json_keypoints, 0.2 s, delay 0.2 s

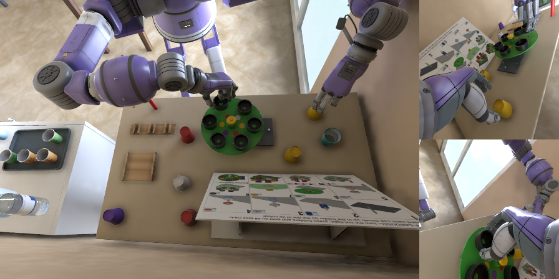R 406 52 107, 19 6 -98, -34 94 -1, 40, tips 15 17 124, 24 72 126, 7 71 125, -11 43 55. L 481 349 101, 0 0 -100, -65 76 0, 60, tips 15 -9 124, 24 -84 126, 6 -85 125, -10 -40 66. Camera 782 16 721, -39 -4 -92, 20 97 -13
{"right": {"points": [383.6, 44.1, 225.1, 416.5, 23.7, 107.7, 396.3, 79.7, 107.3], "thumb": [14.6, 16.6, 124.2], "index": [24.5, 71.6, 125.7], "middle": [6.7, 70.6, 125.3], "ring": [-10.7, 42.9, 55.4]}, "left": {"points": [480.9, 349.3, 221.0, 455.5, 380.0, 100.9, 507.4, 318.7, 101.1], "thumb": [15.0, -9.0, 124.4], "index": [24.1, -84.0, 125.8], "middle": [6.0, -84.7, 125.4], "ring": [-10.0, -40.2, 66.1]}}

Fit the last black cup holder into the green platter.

{"right": {"points": [387.8, 48.6, 207.8, 415.4, 35.6, 89.7, 400.5, 76.8, 89.8], "thumb": [20.7, 62.2, 107.2], "index": [21.4, 47.5, 117.7], "middle": [5.5, 49.4, 116.3], "ring": [-10.7, 42.9, 56.4]}, "left": {"points": [481.0, 349.3, 221.0, 455.5, 380.0, 100.9, 507.4, 318.7, 101.1], "thumb": [15.2, -9.4, 124.3], "index": [23.8, -84.4, 125.8], "middle": [6.8, -84.7, 125.5], "ring": [-10.0, -40.2, 66.2]}}
